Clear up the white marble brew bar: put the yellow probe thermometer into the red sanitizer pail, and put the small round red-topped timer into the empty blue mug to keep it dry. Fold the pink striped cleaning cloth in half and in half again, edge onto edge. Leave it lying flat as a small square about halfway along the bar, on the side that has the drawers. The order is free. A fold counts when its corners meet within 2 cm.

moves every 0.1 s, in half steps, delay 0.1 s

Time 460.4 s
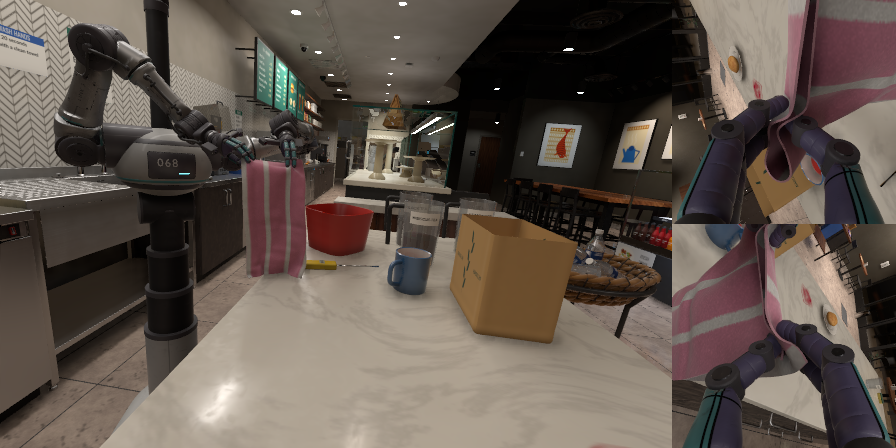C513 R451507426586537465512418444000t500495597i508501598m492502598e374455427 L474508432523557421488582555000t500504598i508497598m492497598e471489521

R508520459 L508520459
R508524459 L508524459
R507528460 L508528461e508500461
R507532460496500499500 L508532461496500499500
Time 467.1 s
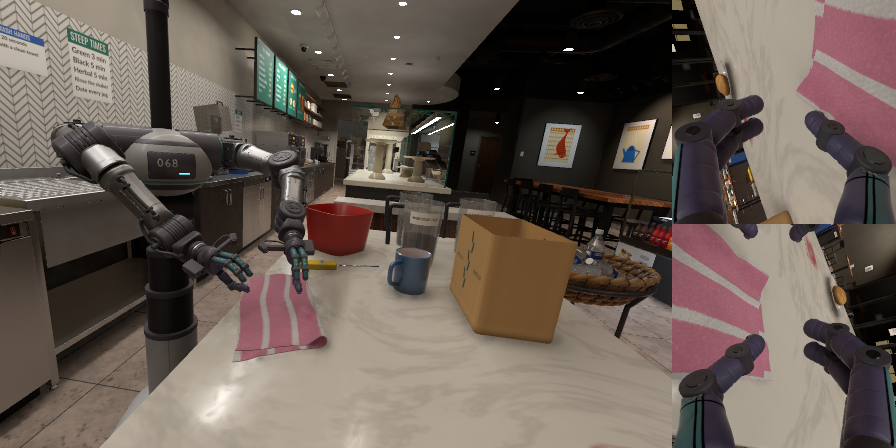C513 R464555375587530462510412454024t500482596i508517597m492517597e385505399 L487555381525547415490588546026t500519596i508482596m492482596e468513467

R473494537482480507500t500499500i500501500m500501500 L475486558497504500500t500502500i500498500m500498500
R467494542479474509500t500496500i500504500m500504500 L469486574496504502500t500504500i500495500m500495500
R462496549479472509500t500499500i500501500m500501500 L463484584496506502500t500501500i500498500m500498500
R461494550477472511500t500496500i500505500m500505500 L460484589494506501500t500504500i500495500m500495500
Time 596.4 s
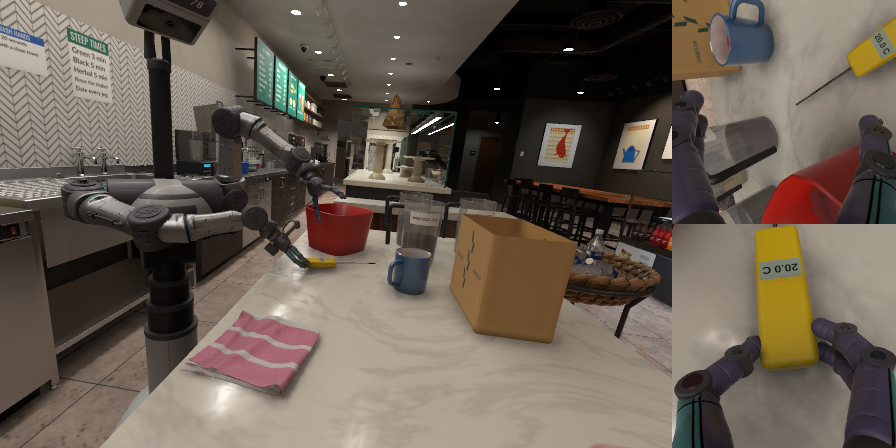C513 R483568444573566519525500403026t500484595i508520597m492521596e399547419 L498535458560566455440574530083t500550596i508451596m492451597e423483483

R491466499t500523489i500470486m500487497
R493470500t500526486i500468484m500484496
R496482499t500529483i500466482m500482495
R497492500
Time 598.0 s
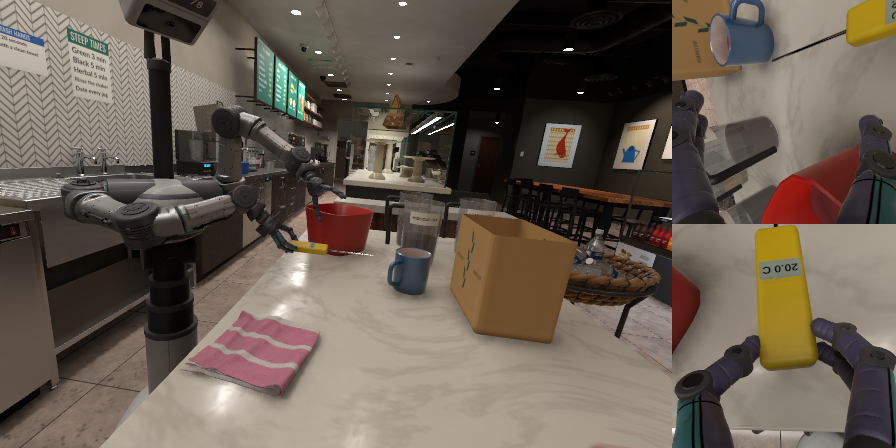C513 R476558445577563506482531407026t500483595i508520597m492521596e397545414 L498535458560566455440574530083t500550596i508451596m492451597e423483483

R490492497522530501500
R489492495523530499500
R489492495521528498500
R490492490521528495500
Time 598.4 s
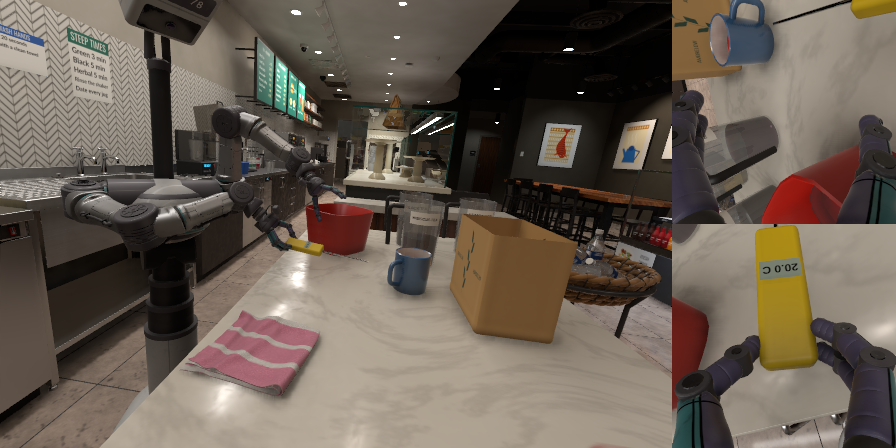C513 R474557444578563500463546419026t500483595i508520597m492521596e397546414 L498535458560566455440574530083t500550596i508451596m492451597e423483483

R491492489521528491500
R489494487522526487500
R491494486522526487500
R491494481522526487500
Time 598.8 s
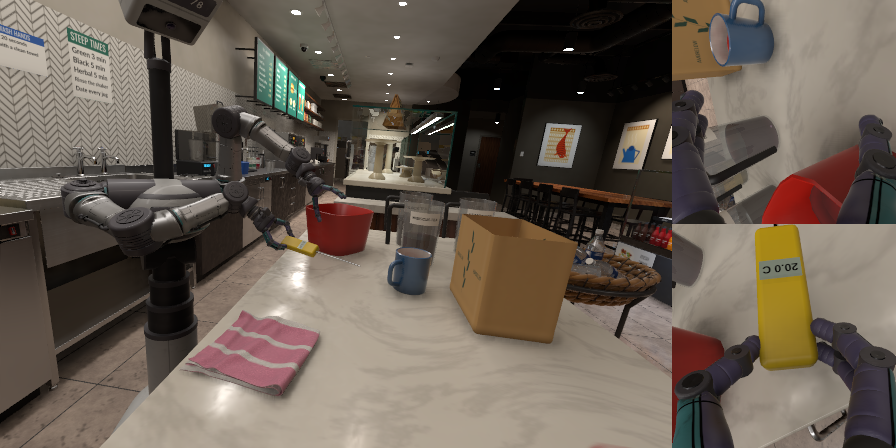C513 R472556441582557494453561437026t500483595i508520597m492521596e395550412 L498535458560566455440574530083t500550596i508451596m492451597e423483483

R493494480522526487500
R494496478522526487500
R492496477522528487500
R490496476522528487500
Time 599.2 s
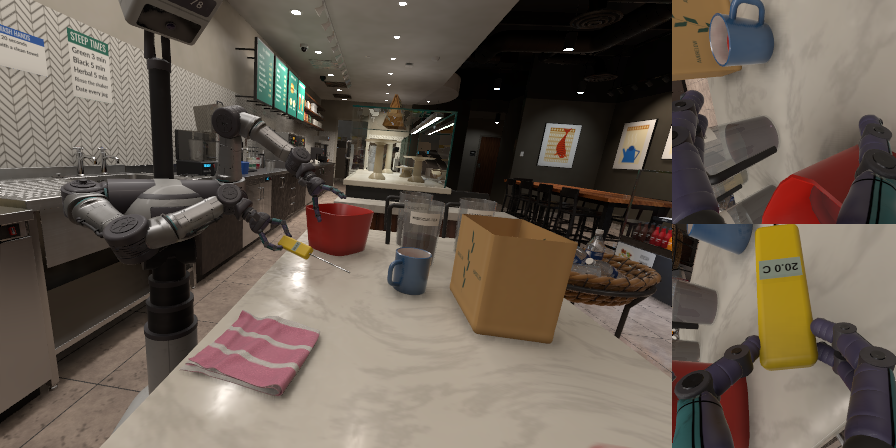C513 R471555436585551486449575458026t500483595i508520597m492521596e393553410 L498535458560566455440574530083t500550596i508451596m492451597e423483483

R490496476521526488500
R490496476521526488500
R490498476522526487500t500528484i500466481
R490498476521526485500
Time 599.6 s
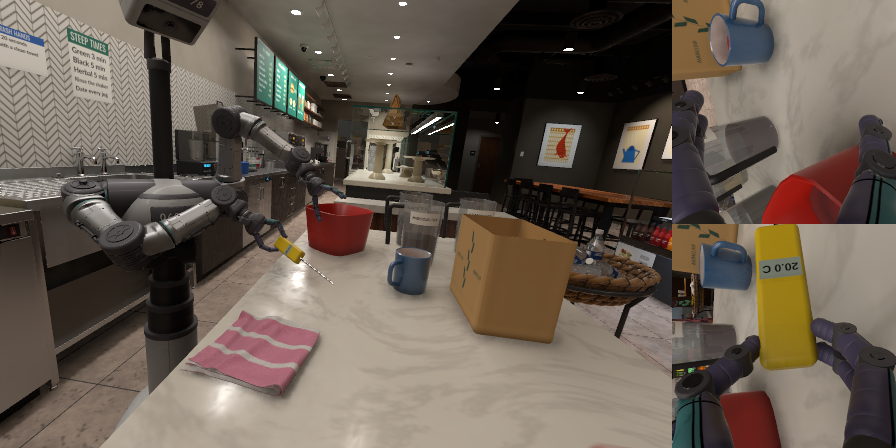C513 R469554430586546477450584481026t500483595i508520597m492521596e392557410 L498535458560566455440574530083t500550596i508451596m492451597e423483483

R489500477517526483500
R489500477517526480500
R488502479515528479500e492530507
R487502478515528479500e491532509
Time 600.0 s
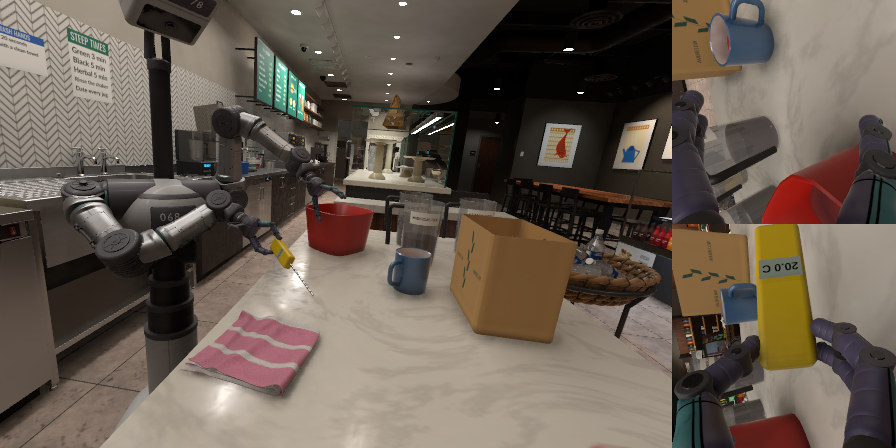C513 R467554426586539468458591500026t500483595i508520597m492521596e390561410 L498535458560566455440574530083t500550596i508451596m492451597e423483483

R487502478514526478500
R485504477514526478500
R485504477514526481500
R485504477514526481500
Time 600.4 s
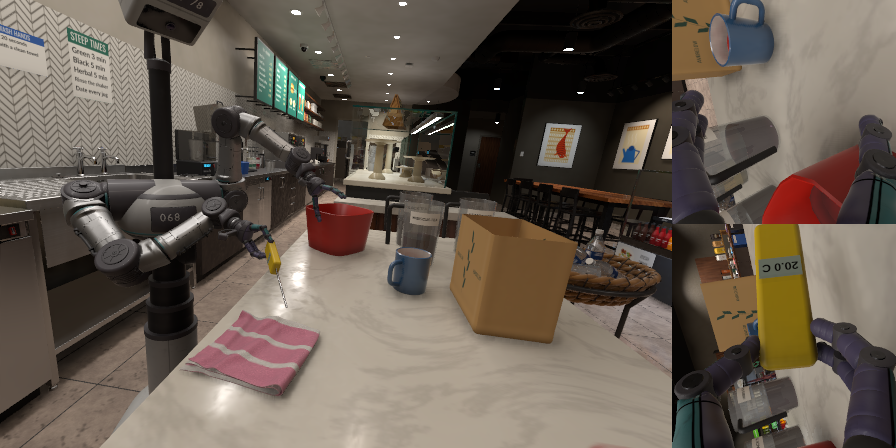C513 R464555420583530453477595519026t500483595i508520597m492521596e388568411 L498535458560566455440574530083t500550596i508451596m492451597e423483483

R487502481513524482500
R491502486509518487500
R496500492505510494500
hold
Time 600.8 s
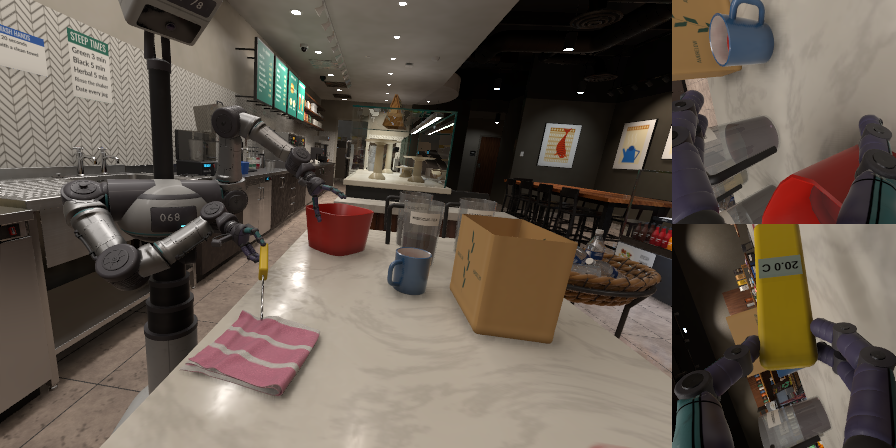C513 R462555416579526445488595528026t500483595i508520597m492521596e387570412 L498535458560566455440574530083t500550596i508451596m492451597e423483483

hold
hold
R501506498501498498500
R504512495501496498500
R503516492501496498500
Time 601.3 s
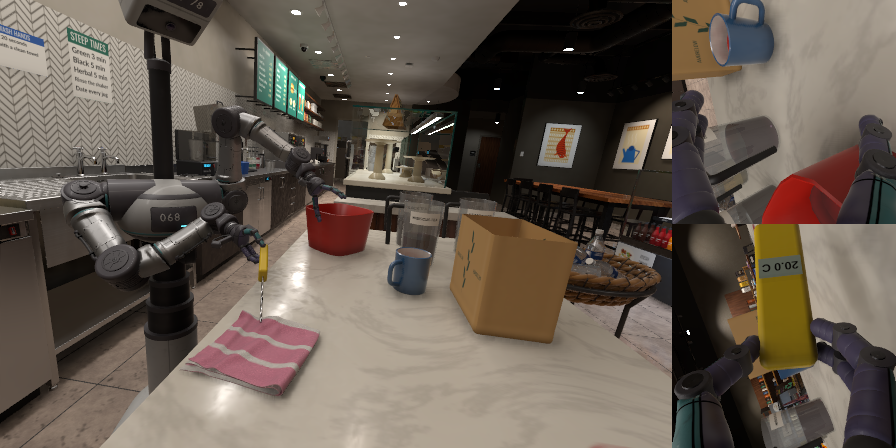C513 R462556416579526445489595529026t500483595i508520597m492521596e387570413 L498535458560566455440574530083t500550596i508451596m492451597e423483483

R504518491501496498500
R503518492
R502516494
R500516493
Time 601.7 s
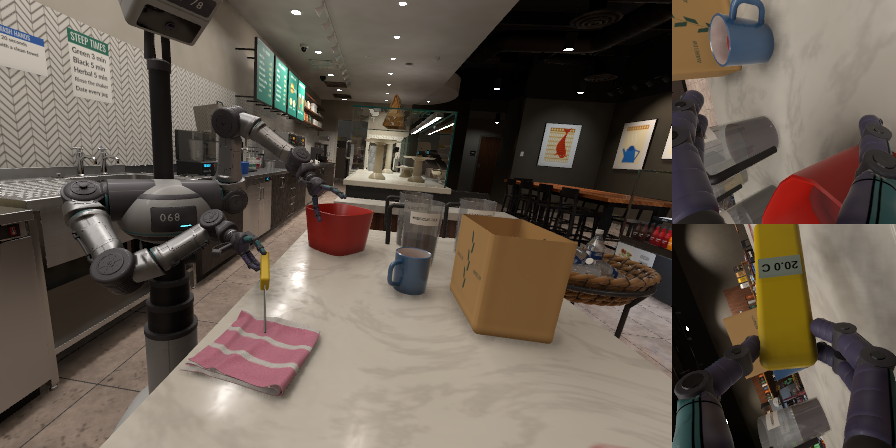C513 R463560414581525447489595529026t500483595i508520597m492521596e385572411 L498535458560566455440574530083t500550596i508451596m492451597e423483483

R499514492
R498508489
R497502483503500500500
R498500479
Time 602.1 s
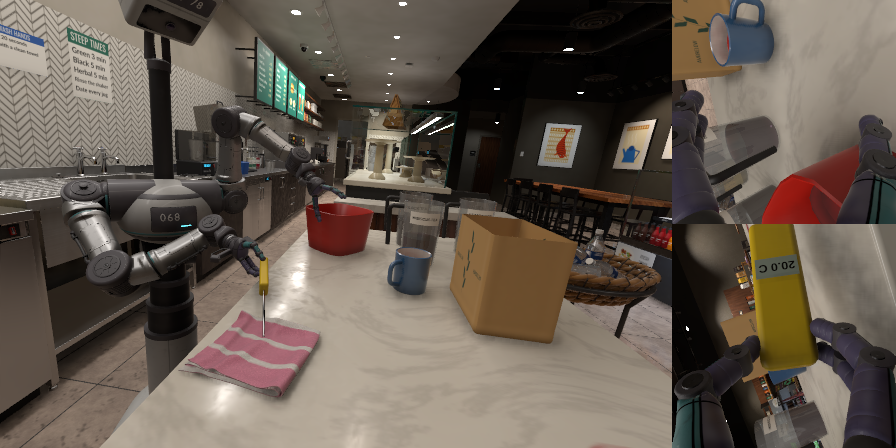C513 R463562412581525447489595529026t500483595i508520597m492521596e384573411 L498535458560566455440574530083t500550596i508451596m492451597e423483483

R497500478
R498500479
R498500479t500528485i500466480
R498500479
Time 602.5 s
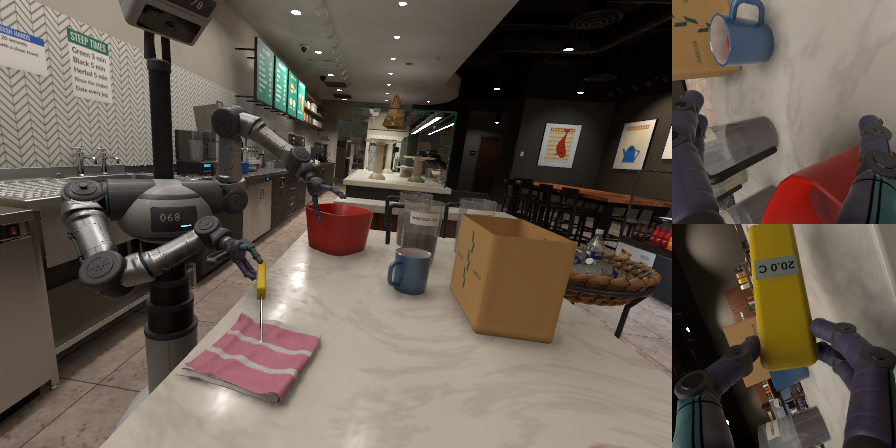C513 R463562407581525447490595529026t500483595i508520597m492521596e381573408 L498535458560566455440574530083t500550596i508451596m492451597e423483483

R495500479
R495500479
R498498479
R498498479
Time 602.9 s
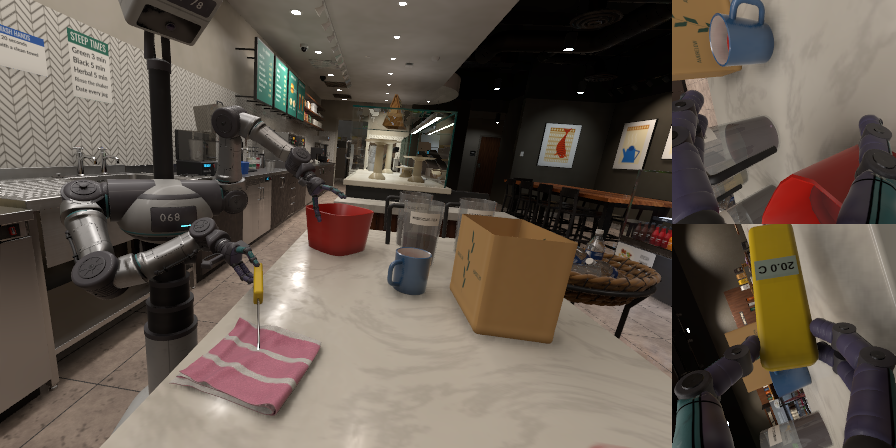C513 R462562403581525447490595529026t500483595i508520597m492521596e380572406 L498535458560566455440574530083t500550596i508451596m492451597e423483483

R498500479
R498500479
R498500479
R496500482
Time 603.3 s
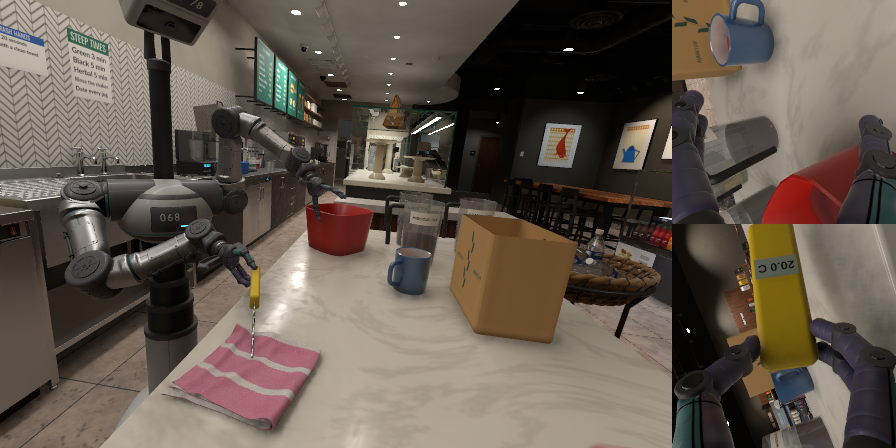C513 R462562399581525447490595529026t500483595i508520597m492521596e378572404 L498535458560566455440574530083t500550596i508451596m492451597e423483483

R498500486
hold
hold
hold
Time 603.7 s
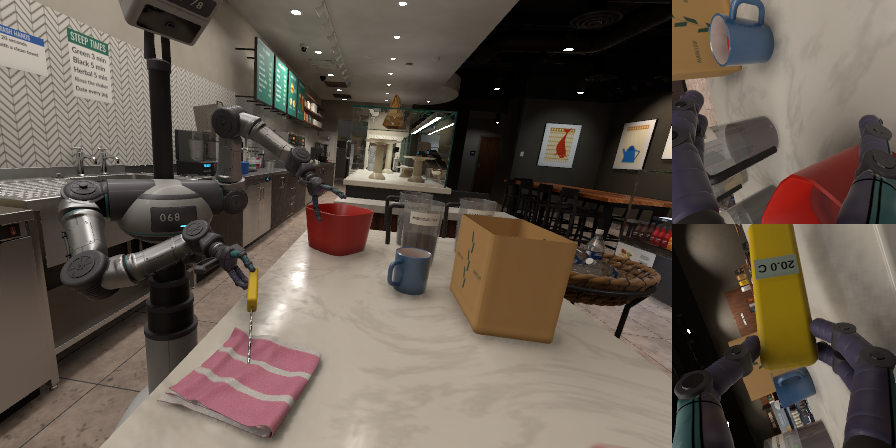C513 R462562396581525447490595529026t500483595i508520597m492521596e377571403 L498535458560566455440574530083t500550596i508451596m492451597e423483483

R498500493
R497500488
R497500480
R497500478
R498498476
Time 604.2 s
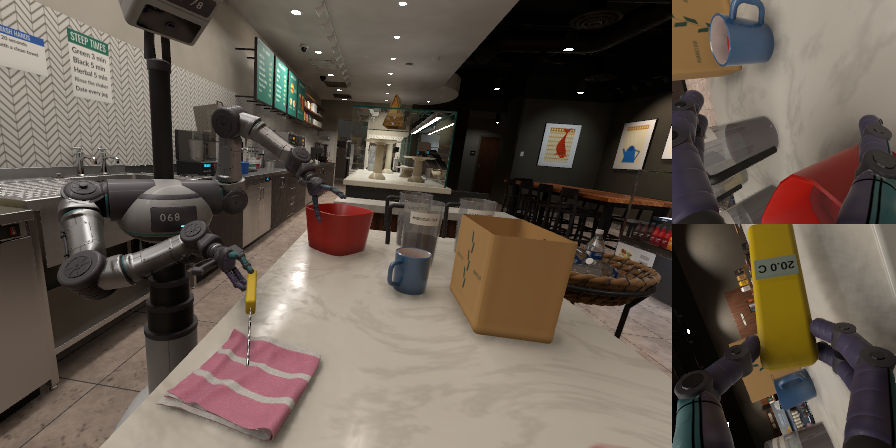C513 R461562393581525447490595529026t500483595i508520597m492521596e376571402 L498535458560566455440574530083t500550596i508451596m492451597e423483483

R496498475
R496500475
R495500476
R497500478
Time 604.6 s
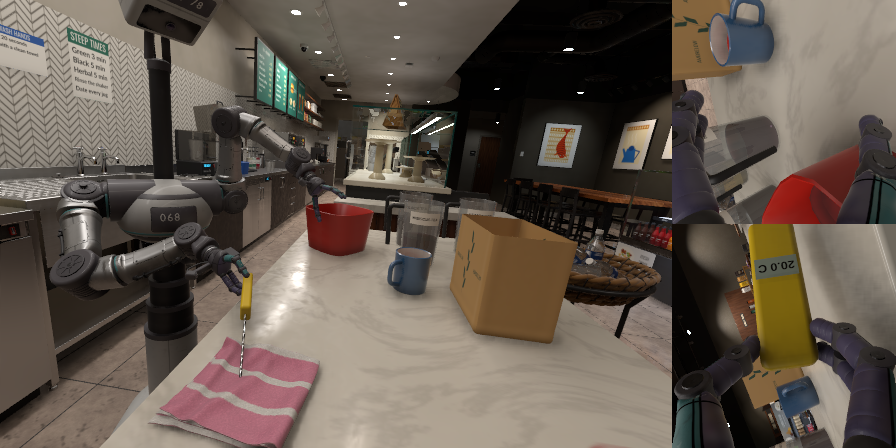C513 R460562388581525447490595529026t500483595i508520597m492521596e374570400 L498535458560566455440574530083t500550596i508451596m492451597e423483483

R496500475
R496500475
R495500476
R497498478
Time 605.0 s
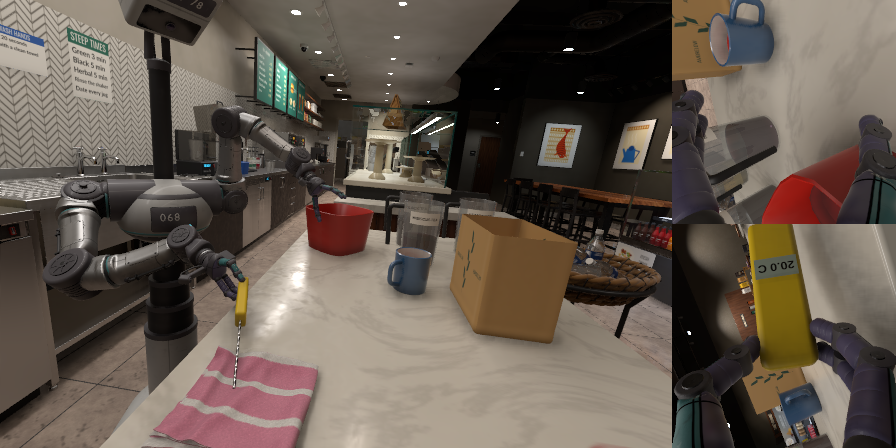C513 R460562383581525447490595529026t500483595i508520597m492521596e373569398 L498535458560566455440574530083t500550596i508451596m492451597e423483483

R497498478
R497500480e497500498
R497498483t500528486i500466479e498502499
R499492494
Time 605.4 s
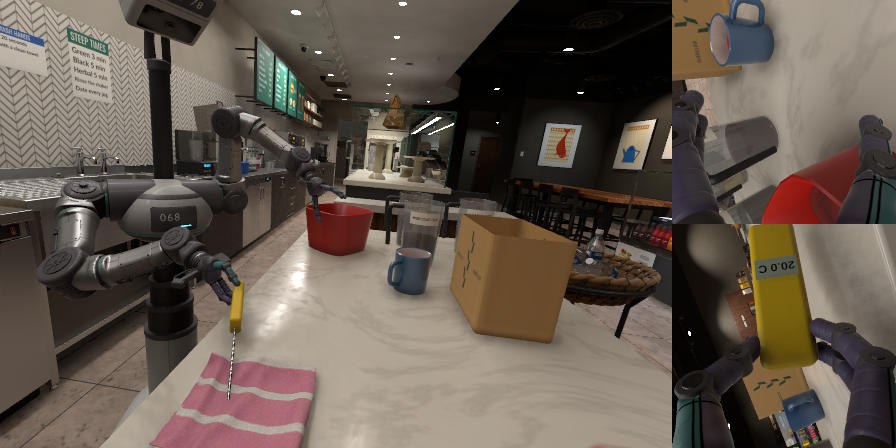C513 R459562378581525447490595529026t500483595i508520597m492521596e372569397 L498535458560566455440574530083t500550596i508451596m492451597e423483483

R499484502
R499478504
R501474508
R504476515t500527487i500469481m500486496
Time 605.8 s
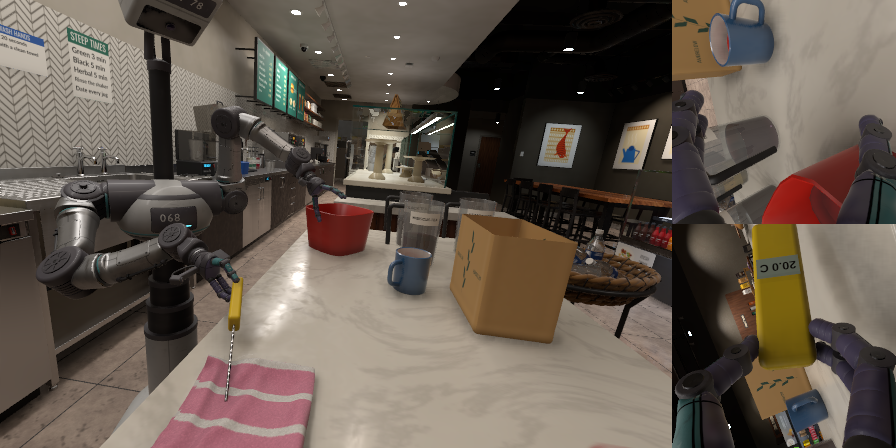C513 R459559378581525447490595530026t500482596i508519596m492520596e373567396 L498535457560566455440574530083t500550596i508451596m492451597e423483483

R508482523t500522492i500473486m500492499
R513490529t500522491m500493499
R515494531499502502500t500525489m500492498
R514496528t500528486i500471484m500489497
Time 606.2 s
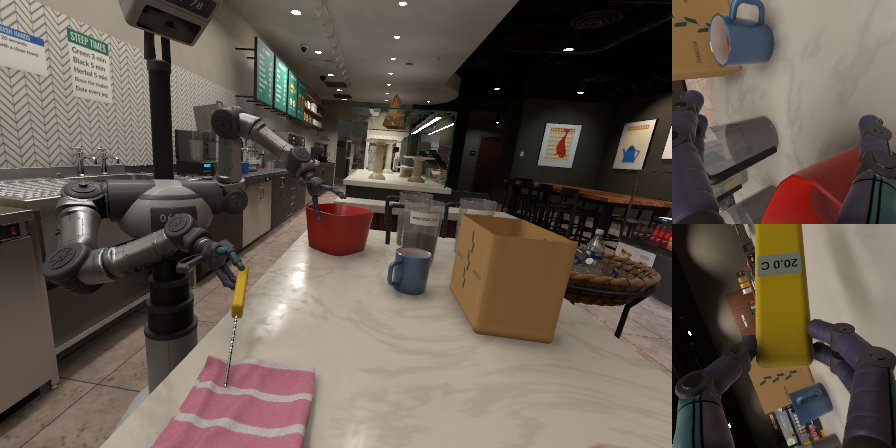C513 R461556383581526447489595530027t500481596i508518596m492520596e376566398 L498535457560566455440574530083t500550596i508451596m492451597e423483483

R512496521500502500500t500530484i500469482m500486496
R506498512t500531482i500468481m500485495
hold
hold
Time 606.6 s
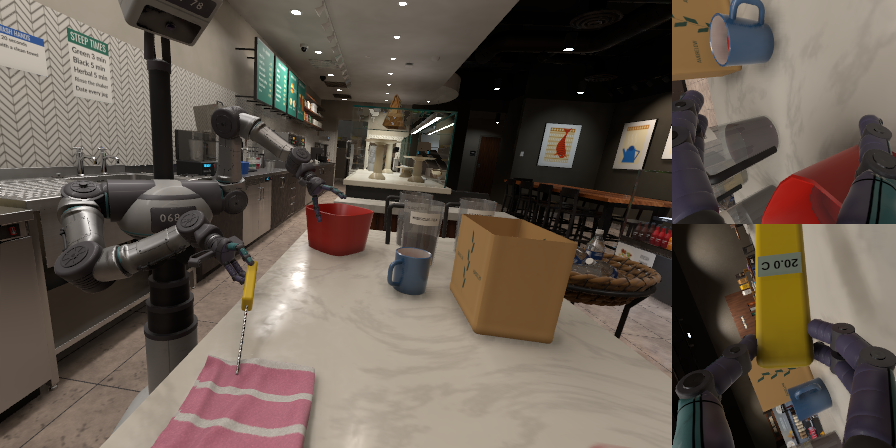C513 R463555387580526446489595530026t500481596i508518596m492519596e378565400 L498535458560566455440574530083t500550596i508451596m492451597e423483483

hold
R508496503501504498500t500532481i500467480m500484495
R517492507502506497500t500532480
R525488510502508497500i500467479
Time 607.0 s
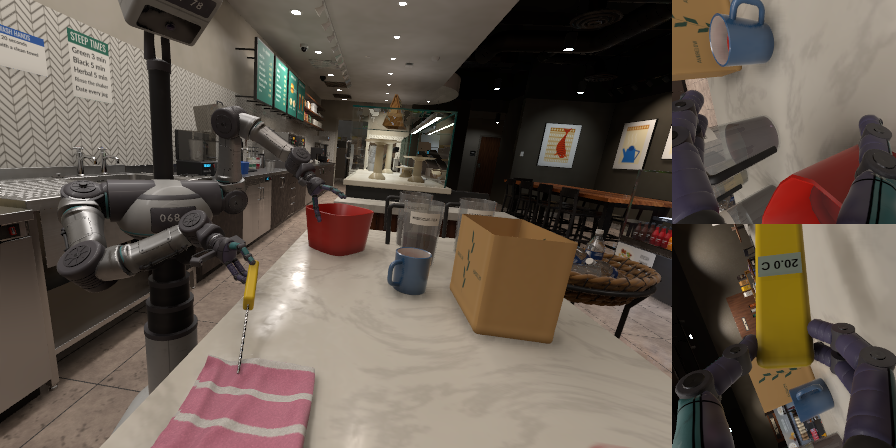C513 R465555388579526445491595531026t500482596i508518596m492519596e381565401 L498535458560566455440574530083t500550596i508451596m492451597e423483483

R529486511505510496500
R532488511505512496500
R533490509505512496500
R534496505504512498500
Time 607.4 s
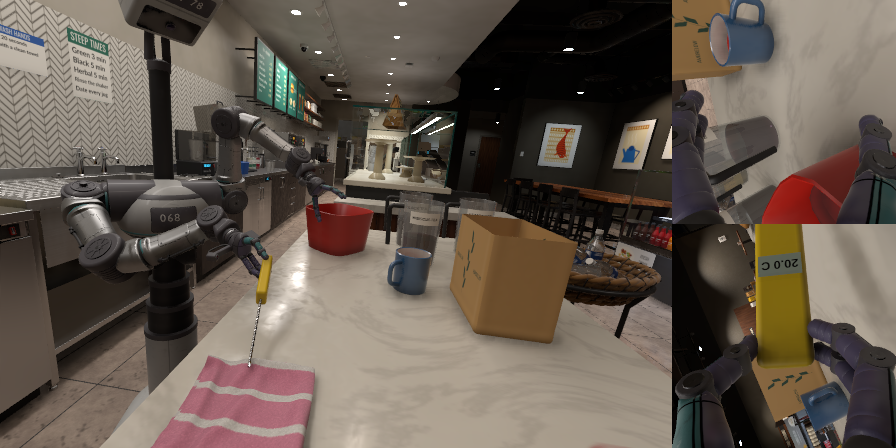C513 R471552390575526439496594535026t500482596i508518596m492519596e388561407 L498535458560566455440574530083t500550596i508451596m492451597e423483483

R533504499503512500500e533472526
R528510498500510500500e525472520
R520512497501508498500e519478514
R510516497e508492506
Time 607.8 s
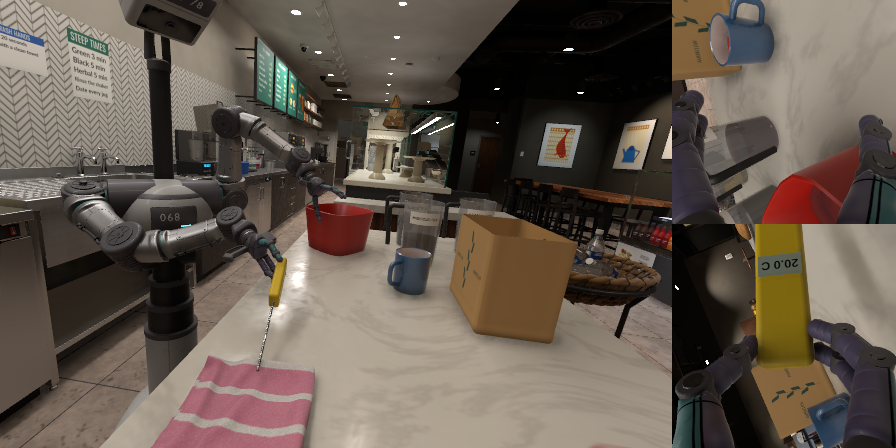C513 R477554390571526434499593536026t500482596i508518596m492519596e393557411 L498535458560566455440574530083t500550596i508451596m492451597e423483483

R502520497500502500500
R498522496
R498522496
R499518494t500532481i500467480m500482494
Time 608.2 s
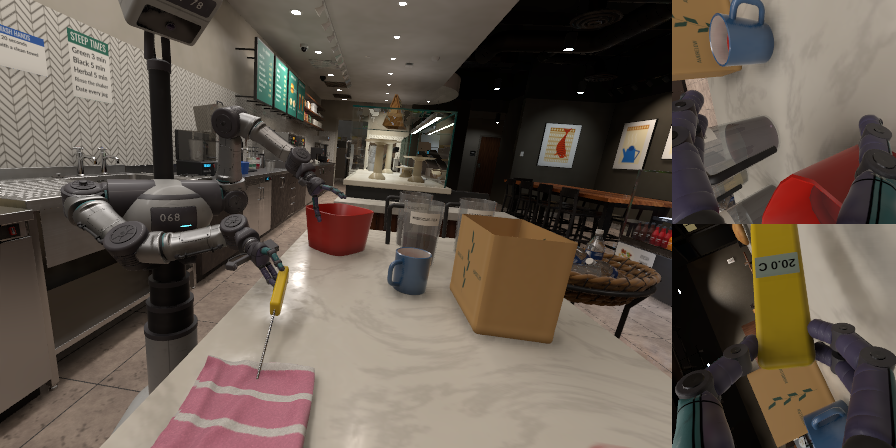C513 R477558389570526433500593536026t500482596i508518596m492520596e393557411 L498535458560566455440574530083t500550596i508451596m492451597e423483483

R499516492502500501500
R496510485
R495504479
R497500478
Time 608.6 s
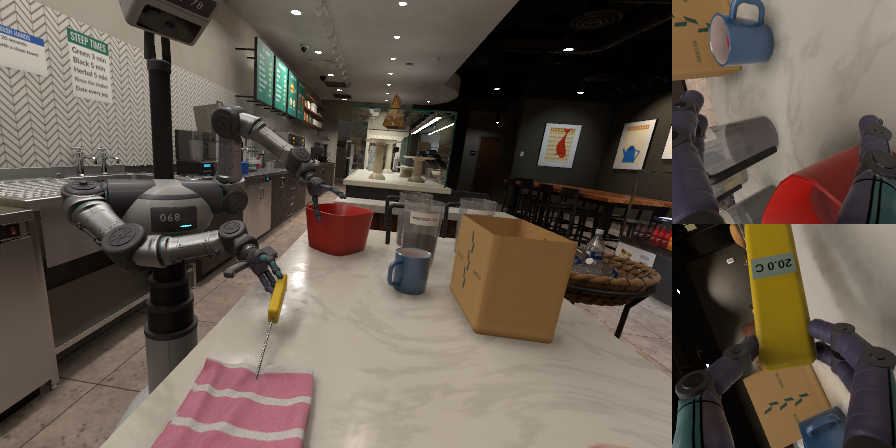C513 R477561387570526433499593536026t500482596i508519596m492520596e393558411 L498535458560566455440574530083t500550596i508451596m492451597e423483483

R497500478
R495500476
R495500476
R497500478
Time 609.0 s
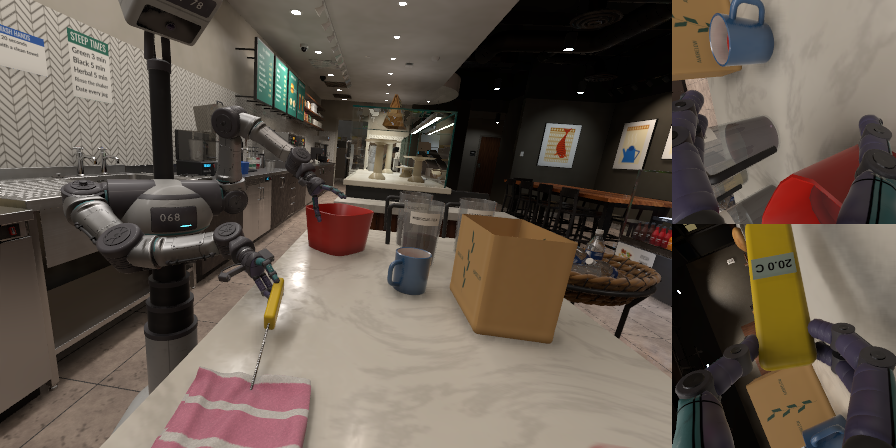C513 R476561381570526433499593536026t500482596i508519596m492520596e391557409 L498535458560566455440574530083t500550596i508451596m492451597e423483483

R497500478
R497500478
R495500476
R494500478
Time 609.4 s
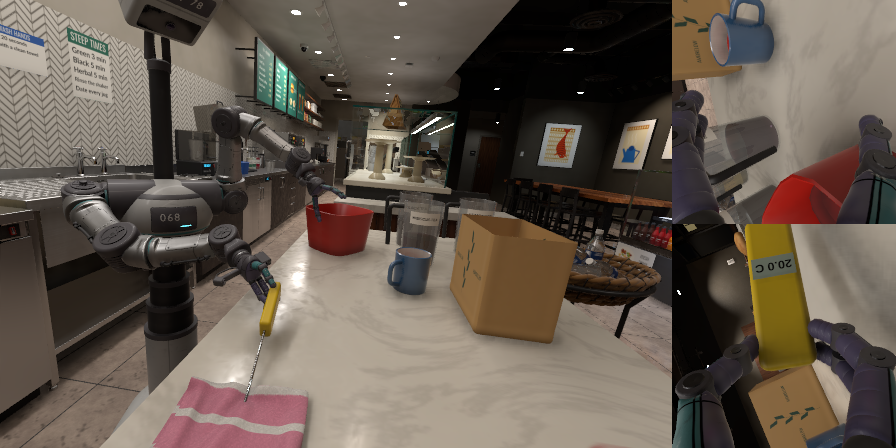C513 R476561376570526433499593536026t500482596i508519596m492520596e391556408 L498535458560566455440574530083t500550596i508451596m492451597e423483483

R495500479501500498500
R497502478
R495502476
R494502478
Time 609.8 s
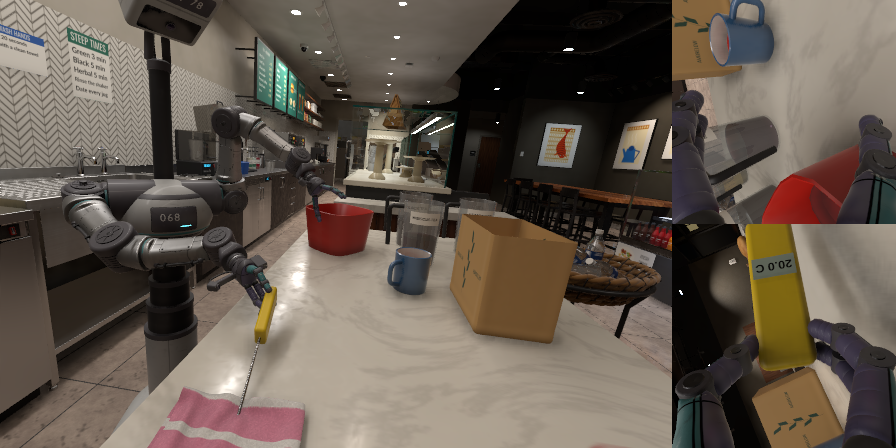C513 R475561372570525433500594535026t500482596i508519596m492520596e390556406 L498535458560566455440574530083t500550596i508451596m492451597e423483483

R494502478501498498500
R495502476
R495502476
R494502478
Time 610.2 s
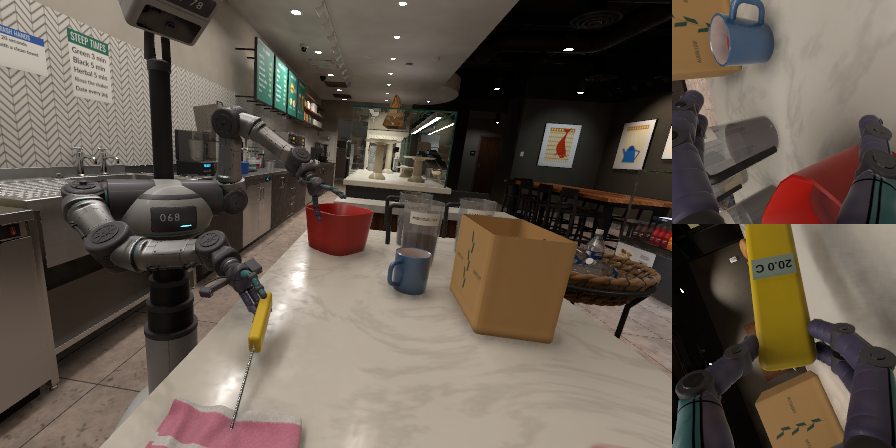C513 R474561367571525434500594535026t500482596i508519596m492520596e389555405 L498535458560566455440574530083t500550596i508451596m492451597e423483483

R494500478
R496500482500500500500
R498502486
R499502492
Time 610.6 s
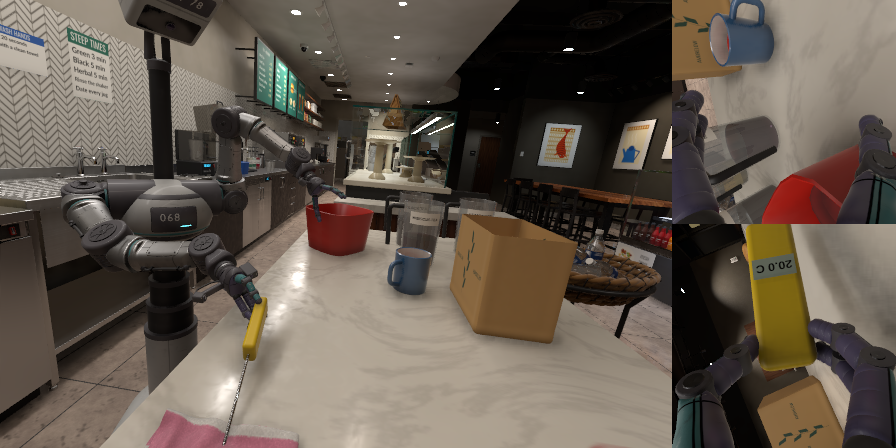C513 R473561363571524434500594534026t500482596i508519596m492520596e388555404 L498535458560566455440574530083t500550596i508451596m492451597e423483483

R500500497503500500500
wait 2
R498500499
R496500495
R494502491500498500500
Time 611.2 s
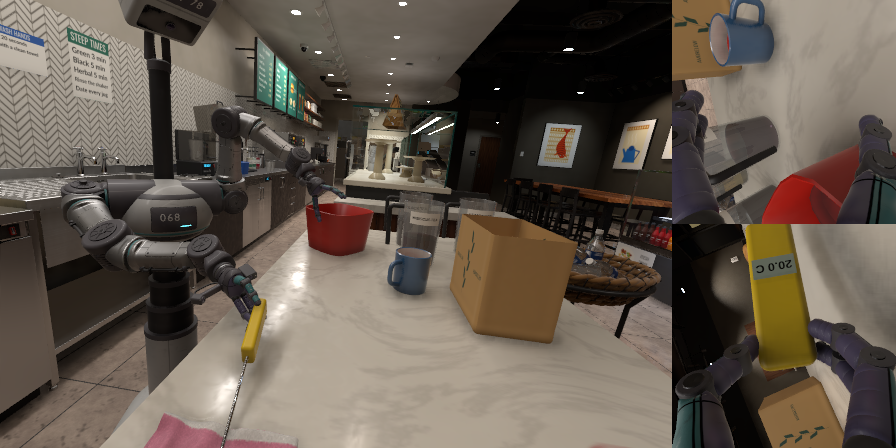C513 R473561362571524434501594534026t500482596i508519596m492520596e388554404 L498535458560566455440574530083t500550596i508451596m492451597e423483483

R491502486500496500500
R487502483503494500500
R486502482503494500500
R487502481500494500500
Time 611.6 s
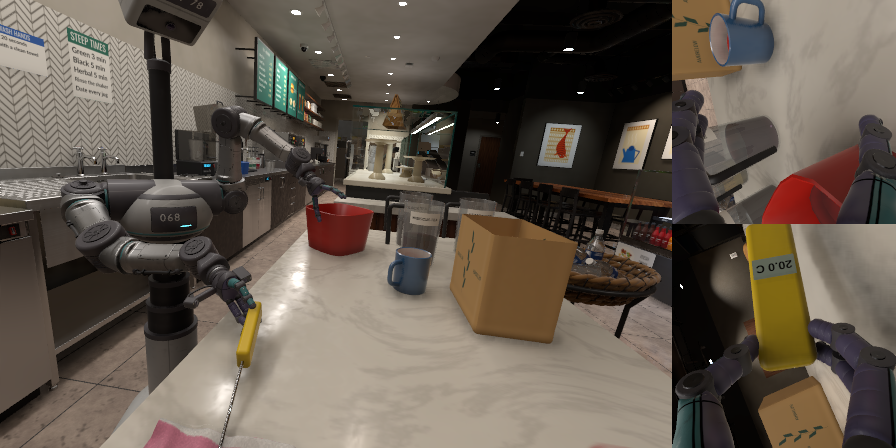C513 R471562359573523436500594534026t500482596i508519596m492520596e385555401 L498535458560566455440574530083t500550596i508451596m492451597e423483483

R487502481500494500500
R487502481
R487502481502496501500
R489502482500494500500
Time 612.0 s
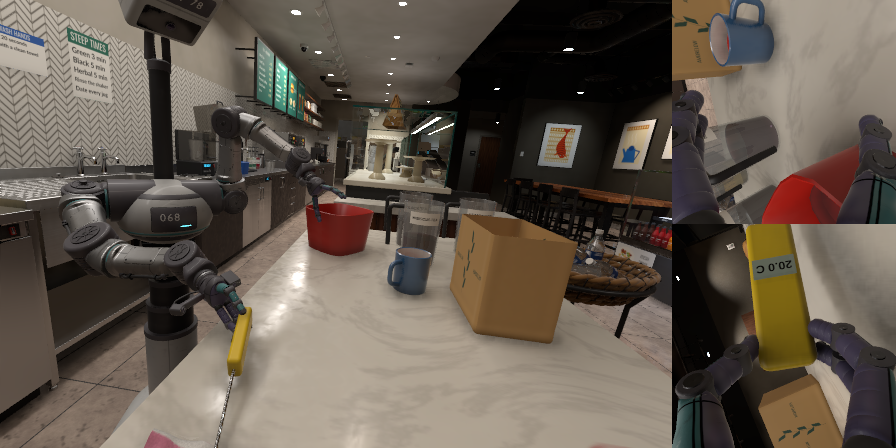C513 R468562356575523438499594533026t500483596i508519596m492520596e383555399 L498535458560566455440574530083t500550596i508451596m492451597e423483483

R487502481500494500500
R487502481502494501500
R490502480502494501500
R489502482502494501500
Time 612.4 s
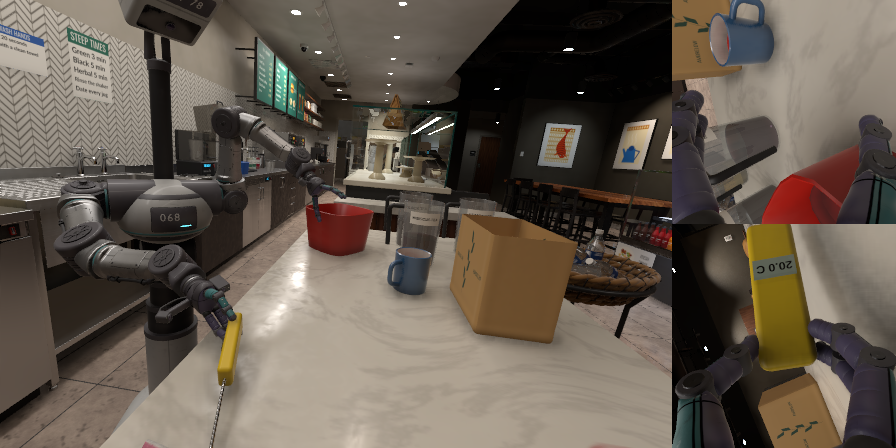C513 R466562351578522441497595532026t500483596i508519596m492520596e381555397 L498535458560566455440574530083t500550596i508451596m492451597e423483483

R487502481502494501500
R487502481502496501500
R489502482500496503500
R489502485500494503500
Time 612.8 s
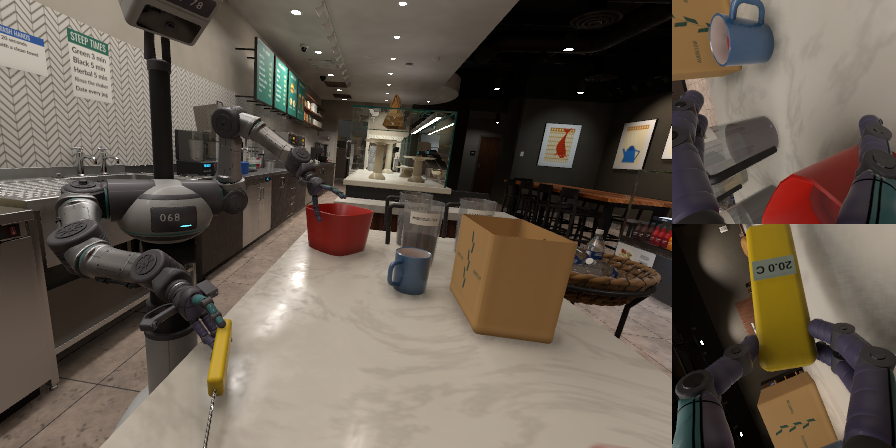C513 R463563347580523445495595531026t500483596i508519596m492520596e379552395 L498535458560566455440574530083t500550596i508451596m492451597e423483483

R487502483502494501500
R487502483
R489502485502496501500
R491502486500494500500
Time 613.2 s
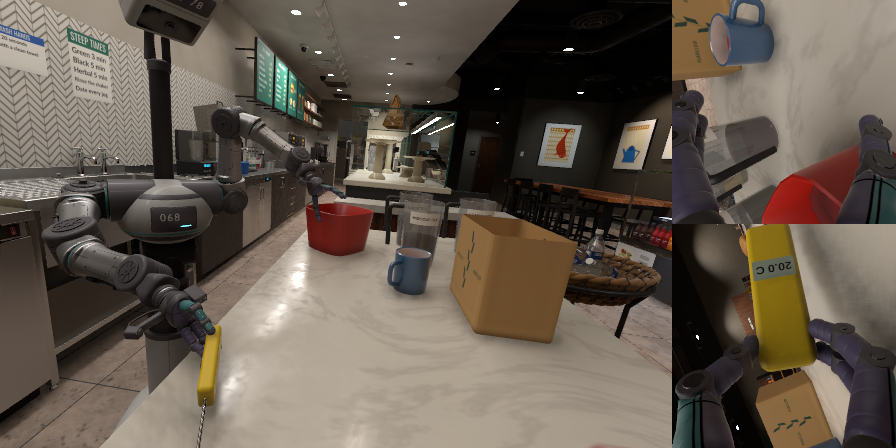C513 R461563343582523448493595530026t500483596i508519596m492520596e378550394 L498535458560566455440574530083t500550596i508451596m492451597e423483483

R491502486
R489500485503498500500
R487500483504496501500e505494506
R489500485502496501500e506504505
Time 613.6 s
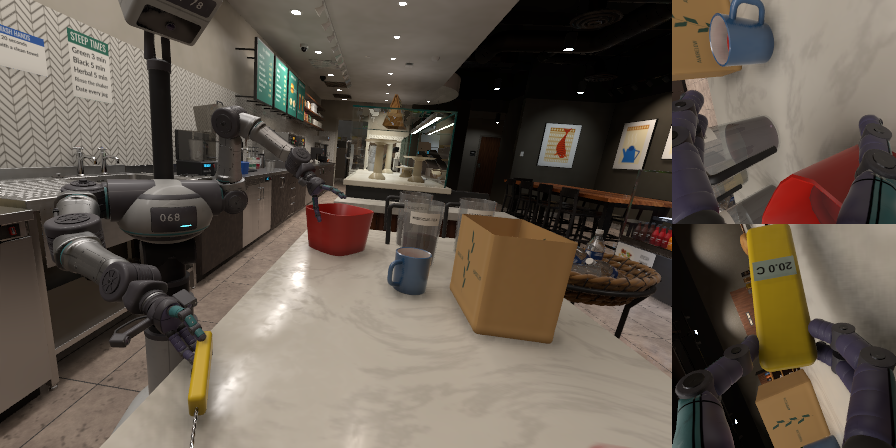C513 R459563340584522450492595529026t500483596i508519596m492520596e378548394 L498535458560566455440574530083t500550596i508451596m492451597e423483483

R494500488e513506509
R494500491500496500500e513504509
hold
R498502499503498500500t500531482m500480493
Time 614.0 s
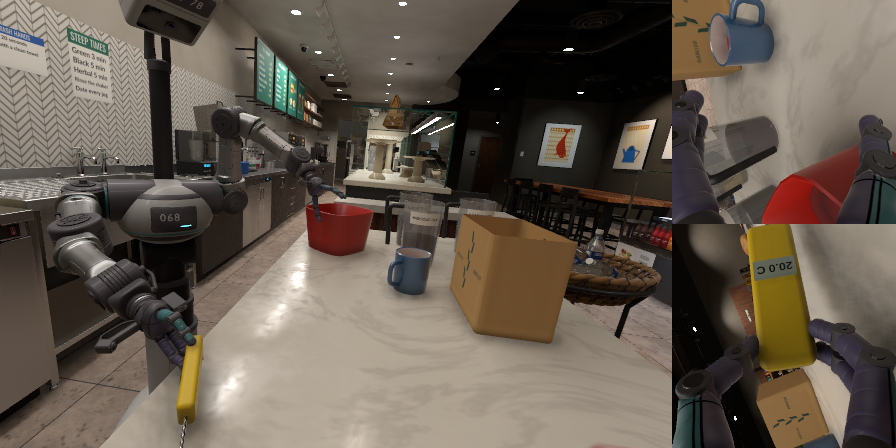C513 R457564337585522452492595529026t500483596i508519596m492520596e380549395 L498535458560566455440574530083t500550596i508451596m492451597e423483483

hold
hold
hold
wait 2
R502488501
